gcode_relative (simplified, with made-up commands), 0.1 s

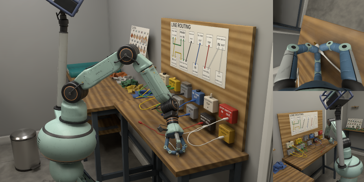R 372 -471 9, -17 -69 -70, 17 68 -71, 7, tips 0 -9 129, 12 4 132, -12 4 132. Base. Camera -231 -1573 714, 33 90 -29, 94 -35 -2

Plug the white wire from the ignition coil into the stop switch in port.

G91 G1 X-0.1 Y0.3 Z1.0 A-2.5 B0.8 C0.0 S0.0
